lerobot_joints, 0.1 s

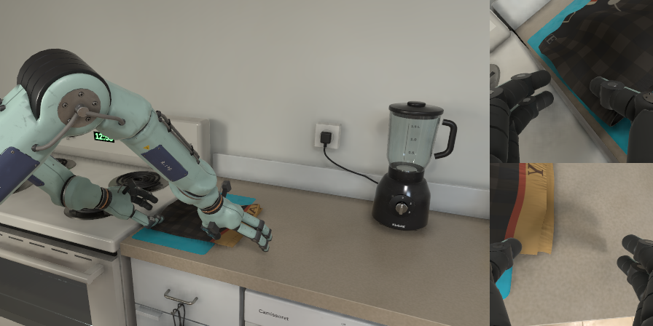R joints 22 31 -1 99 -64 10 117, 716 -505 43, 60 -15 -78, -7 -99 13, 129, tips 0 -76 177, 15 75 178, -15 75 178. L joints -46 66 -23 88 33 -25 57, 777 -187 35, 81 -30 -50, -51 -78 -36, 48, tips 0 36 176, 15 -35 178, -15 -35 178. Torso joints 486. Camera -139 -862 569, 88 35 -32, 38 -93 1
{"right_j1.pos": 22.3, "right_j2.pos": 30.8, "right_j3.pos": -0.7, "right_j4.pos": 99.0, "right_j5.pos": -64.2, "right_j6.pos": 10.5, "right_j7.pos": 117.1, "right_grip.pos": 85, "right_thumb_x.pos": 0.0, "right_thumb_y.pos": -76.4, "right_thumb_z.pos": 176.7, "right_index_x.pos": 15.2, "right_index_y.pos": 75.0, "right_index_z.pos": 178.4, "right_middle_x.pos": -15.2, "right_middle_y.pos": 74.9, "right_middle_z.pos": 178.3, "left_j1.pos": -45.9, "left_j2.pos": 66.2, "left_j3.pos": -22.5, "left_j4.pos": 88.5, "left_j5.pos": 33.2, "left_j6.pos": -25.3, "left_j7.pos": 57.1, "left_grip.pos": 32, "left_thumb_x.pos": 0.0, "left_thumb_y.pos": 35.5, "left_thumb_z.pos": 176.2, "left_index_x.pos": 15.2, "left_index_y.pos": -35.4, "left_index_z.pos": 178.1, "left_middle_x.pos": -15.2, "left_middle_y.pos": -35.5, "left_middle_z.pos": 177.9, "t1.pos": 485.6}

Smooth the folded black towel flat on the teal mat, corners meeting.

{"right_j1.pos": 21.6, "right_j2.pos": 31.1, "right_j3.pos": -1.7, "right_j4.pos": 99.1, "right_j5.pos": -64.7, "right_j6.pos": 9.8, "right_j7.pos": 118.3, "right_grip.pos": 85, "right_thumb_x.pos": 0.0, "right_thumb_y.pos": -76.5, "right_thumb_z.pos": 176.9, "right_index_x.pos": 15.2, "right_index_y.pos": 74.8, "right_index_z.pos": 178.3, "right_middle_x.pos": -15.2, "right_middle_y.pos": 75.6, "right_middle_z.pos": 178.2, "left_j1.pos": -46.0, "left_j2.pos": 66.3, "left_j3.pos": -22.8, "left_j4.pos": 88.2, "left_j5.pos": 33.3, "left_j6.pos": -24.6, "left_j7.pos": 56.8, "left_grip.pos": 33, "left_thumb_x.pos": 0.0, "left_thumb_y.pos": 37.2, "left_thumb_z.pos": 176.7, "left_index_x.pos": 15.2, "left_index_y.pos": -35.1, "left_index_z.pos": 178.0, "left_middle_x.pos": -15.2, "left_middle_y.pos": -35.2, "left_middle_z.pos": 177.9, "t1.pos": 485.5}
